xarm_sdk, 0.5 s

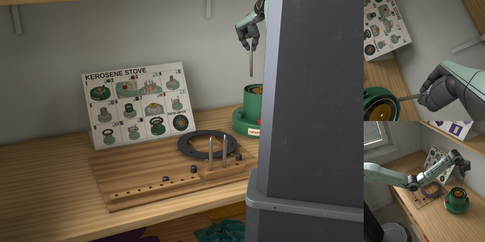R 806 210 341, 29 -17 -94, 51 86 0, 0, tips 20 42 148, 23 66 150, 8 54 76, -14 52 68. Base. Camera -787 89 721, 88 23 -41, 24 -97 -2
arm.set_servo_cartesian([806.2, 210.4, 341.3, 179.8, 19.7, 149.1])
arm.set_gripper_position(0)
arm.move_thumb(20.2, 42.4, 147.9)
arm.move_index(23.4, 65.9, 150.0)
arm.move_middle(8.4, 54.0, 75.6)
arm.move_ring(-13.8, 52.2, 67.6)
base.move(0.0, 0.0, 0.0)

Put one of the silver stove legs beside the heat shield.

arm.set_servo_cartesian([872.3, 173.1, 288.2, 178.5, 20.1, 154.5])
arm.set_gripper_position(4)
arm.move_thumb(23.4, 57.5, 142.9)
arm.move_index(25.1, 50.1, 143.9)
arm.move_middle(8.4, 54.5, 76.0)
base.move(0.0, -0.1, 0.0)
